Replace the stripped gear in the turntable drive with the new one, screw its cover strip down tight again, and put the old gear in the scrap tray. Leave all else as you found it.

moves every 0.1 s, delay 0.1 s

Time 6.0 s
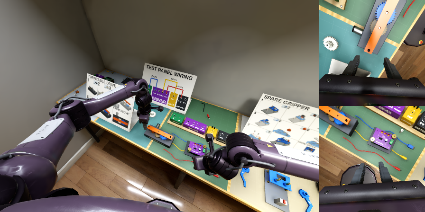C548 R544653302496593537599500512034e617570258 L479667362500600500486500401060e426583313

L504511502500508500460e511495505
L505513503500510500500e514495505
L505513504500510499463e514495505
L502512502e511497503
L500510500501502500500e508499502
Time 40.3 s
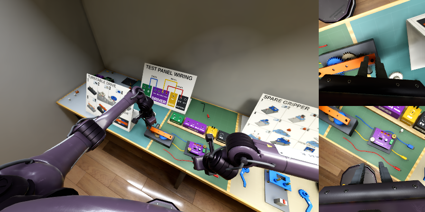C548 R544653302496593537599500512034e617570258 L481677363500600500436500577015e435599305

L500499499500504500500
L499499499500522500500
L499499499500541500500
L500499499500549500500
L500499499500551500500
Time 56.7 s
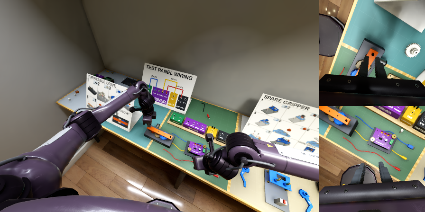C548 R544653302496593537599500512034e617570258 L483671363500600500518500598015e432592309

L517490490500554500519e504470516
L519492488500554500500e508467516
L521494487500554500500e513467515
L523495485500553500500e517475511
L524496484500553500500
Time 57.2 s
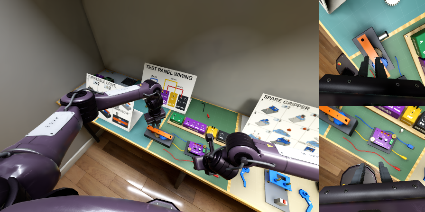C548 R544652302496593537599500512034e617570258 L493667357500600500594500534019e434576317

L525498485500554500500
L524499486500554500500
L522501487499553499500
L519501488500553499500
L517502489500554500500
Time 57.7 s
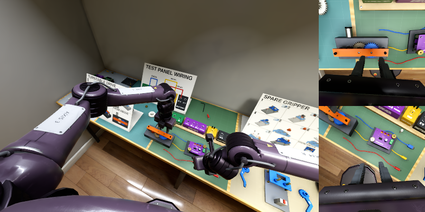C548 R543653302496593537599500512034e617570258 L506667350500600500577500437034e444570319

L515503490500554500500
L513504492500554499500
L510504493500552499500
L506505495500545500500
L503505497500536500500
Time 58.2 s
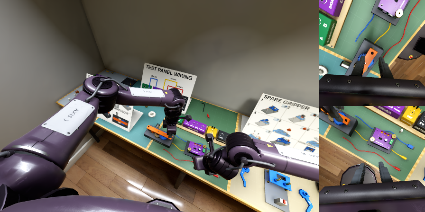C548 R543653302496593537599500512034e617570258 L514669345500600500487500401034e453565320

L501503498500521499500
hold
hold
hold
L499505499500500500481
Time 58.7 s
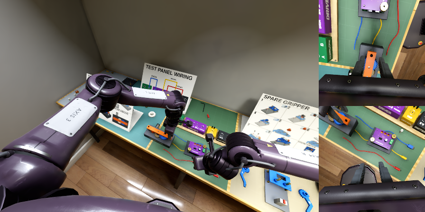C548 R543653302496593537599500512034e617570258 L515670345500600500462500408034e455564320

L498510500
L498511500
L498510500
L498508499
L499506499501500500500
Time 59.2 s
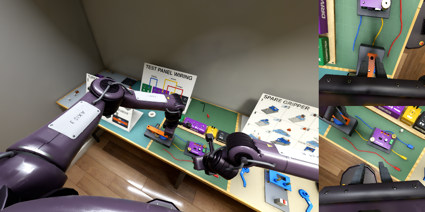C548 R543653302496593537599500512034e617570258 L514676345500600499462500408015e457567319

L499504499
L499502499500503500500
L499501499500521500500
L499500499500541500500
L499499499500550500500
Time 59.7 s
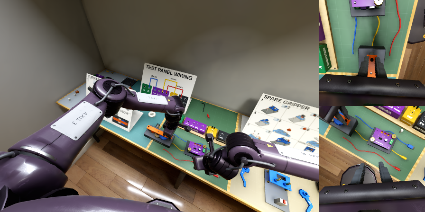C548 R544653302496593537599500512034e617570258 L515678345500600500442500419015e458567318

L499499499500547500500
L499498499500529500500
L498498499500510500500
hold
L498500499500499500485
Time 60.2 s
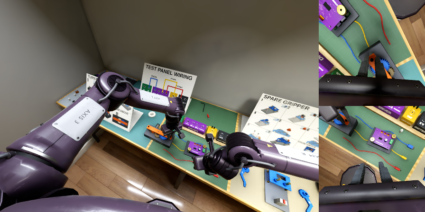C548 R543653302496593537599500512034e617570258 L515678345500600500407500462015e461562319

hold
hold
hold
hold
hold
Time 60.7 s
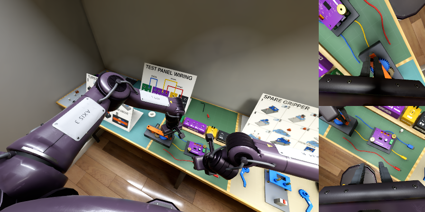C548 R543653302496593537599500512034e617570258 L515678345499600500408500461007e462562318

L498499499500497500500
L499499499500478500500
L499499499500458500500
L499499499500450499500
L499499499501449499500
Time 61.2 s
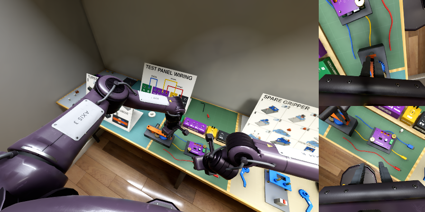C548 R543653302496593537599500512034e617570258 L515678345499600500432499426007e460564318

L499499499501448500500
L499499499500448500500
L499499499500449500500
L499499499500449500500
L499499499500448499500
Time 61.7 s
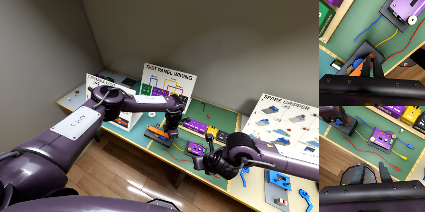C548 R543652302496593537599500512034e617570258 L515678345499600500525500403007e456572318

L499499500501448499500
L498499500501448500500
L498499500500448500500
L498499500500449500500
L498499500501449500500
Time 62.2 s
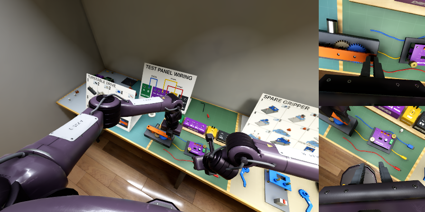C548 R543653302496593537599500512034e617570258 L515678345500600500595500469007e453580316

L498499500501448500500
L498499499500448500500
L498499499500448500500
L498499499500448500500
L498499499500449501500
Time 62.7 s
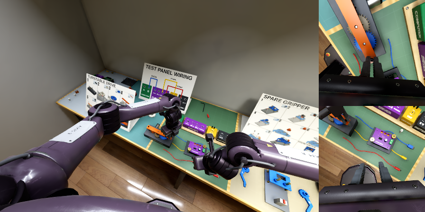C548 R543653302496593537599500512034e617570258 L515678345500600500577500563007e451586313

L498499499500449501500
L498499499500448500500
L498499499500448500500
L498499499500449500500
L498499499501449500500
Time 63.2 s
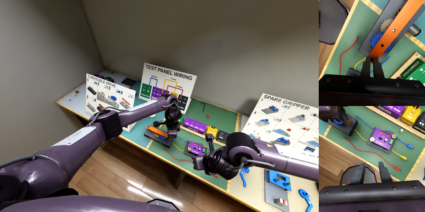C548 R543653302496593537599500512034e617570258 L515678345500600500489500599007e452592310

L498499499501448500500
L498499499500448500500
L498499499500449500500
L498499499500449500500
L498499499500448500500
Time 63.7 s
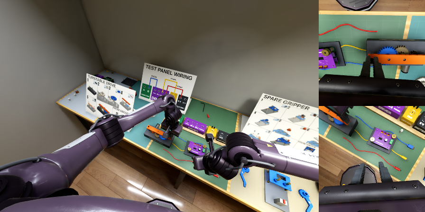C548 R543653302496593537599500512034e617570258 L515678345500600500411500545007e452597306

L498499499500448500500
L498499499500449500500
L498500499500452500510
L498500499500470500508
hold
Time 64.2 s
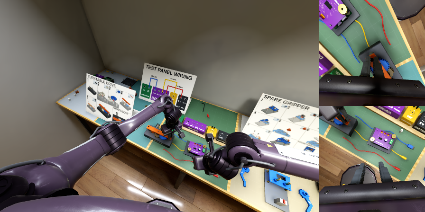C548 R543653302496593537599500512034e617570258 L515678346500600500411500455007e454602302

hold
hold
hold
hold
hold
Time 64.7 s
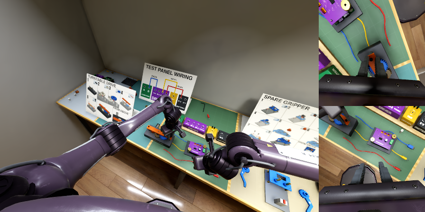C548 R544653302496593537599500512034e617570258 L514678345500600500412500452015e454602302

hold
hold
hold
L499499499500522500500
L499499499500544500500
L499499499500551500500
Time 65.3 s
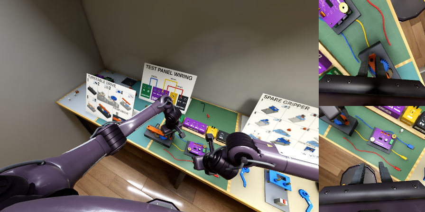C548 R544653302496593537599500512034e617570258 L515678345500600500406500465015e454601302

L499499498500552500500
L498498499500552500500
L498499499500552500500e499487510
L499499499500552500500
L499499499500552500500
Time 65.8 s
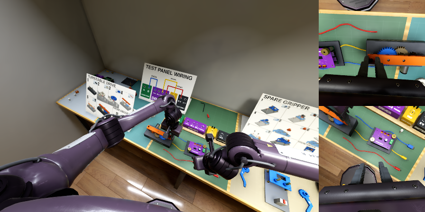C548 R544653302496593537599500512034e617570258 L515678345499600500420499560015e452596307

L499499499499552500500
L499499499499552500500
L499499499500552499500
L498499499500552499500
L498499499500553500500
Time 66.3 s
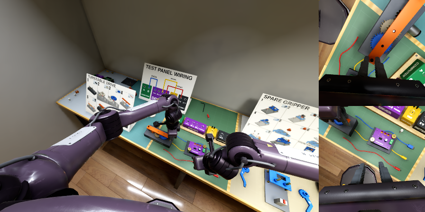C548 R543652302496593537599500512034e617570258 L515678345500600500508500600015e452591310

L499499499500553500500
L500499499500552500500
L500498499500552500500
L499499499500552500500
L499499499500552499500
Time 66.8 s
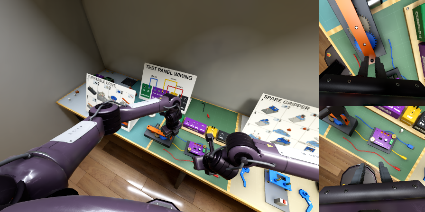C548 R543652302496593537599500512034e617570258 L515678345499600500589501546015e452586313

L499499499500552499500
L498499499500552500500
L499499499500552500500
L499499499500552500500
L499499499500552500500
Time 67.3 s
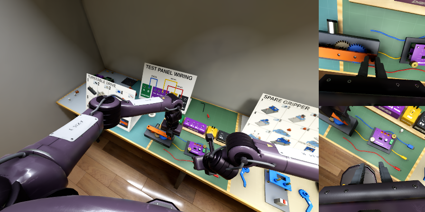C548 R544652302496593537599500512034e617570258 L515678345500600500587500450015e453580316

L499499499500552500500
L499499499500552500500
L498499499499548500500
L499499499499530499500
L499499499500510499500
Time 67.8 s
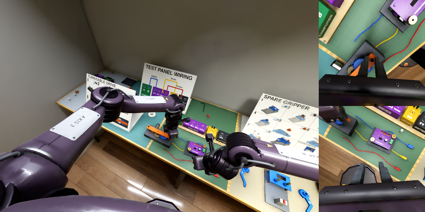C548 R543652302496593537599500512034e617570258 L514678345499600500506500400015e456573317

hold
L498499499500500500485
hold
hold
hold
